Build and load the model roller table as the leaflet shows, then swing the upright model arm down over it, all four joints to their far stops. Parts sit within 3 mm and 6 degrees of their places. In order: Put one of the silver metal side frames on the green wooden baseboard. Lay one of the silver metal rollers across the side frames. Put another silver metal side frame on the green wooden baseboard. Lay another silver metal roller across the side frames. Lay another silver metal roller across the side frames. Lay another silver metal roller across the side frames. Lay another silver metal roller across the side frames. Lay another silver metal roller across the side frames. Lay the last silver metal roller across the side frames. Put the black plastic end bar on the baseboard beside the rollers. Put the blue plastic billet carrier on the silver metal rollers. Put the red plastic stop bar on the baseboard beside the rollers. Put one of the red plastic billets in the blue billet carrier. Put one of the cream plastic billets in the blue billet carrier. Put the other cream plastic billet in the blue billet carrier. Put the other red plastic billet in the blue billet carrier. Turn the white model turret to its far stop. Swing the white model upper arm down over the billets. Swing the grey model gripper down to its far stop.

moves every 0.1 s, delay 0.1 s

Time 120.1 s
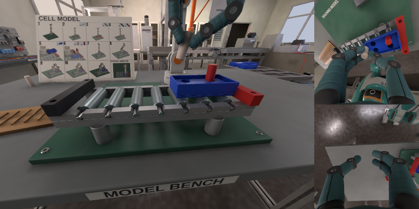C530 R601488272500600500400500490026t500478646i512521647m488521646e629431203 L513499301471596500587527459005t500510645i512488646m488488646e456437303 E503530

Lm500504499
hold
hold
L502505499
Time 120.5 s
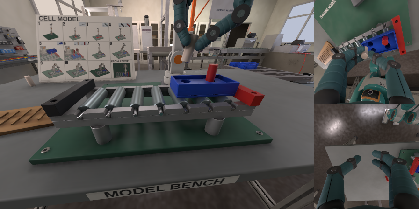C530 R601488272500600500400500490026t500478646i512521647m488521646e629431203 L515499301471596500587527459005t500510645i512488646m488488646e457437303 E503530

L503510498501500500500
L503512499
L502511500
L501510500
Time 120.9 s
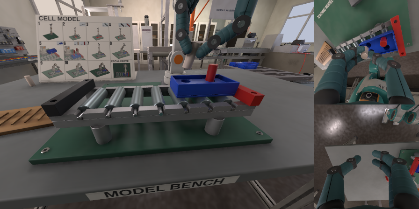C530 R601488272500600500400500490026t500478646i512521647m488521646e629431203 L516503300471596501587527459005t500510645i512488646m488488647e458439303 E503530

L500509499
hold
L500502500
hold
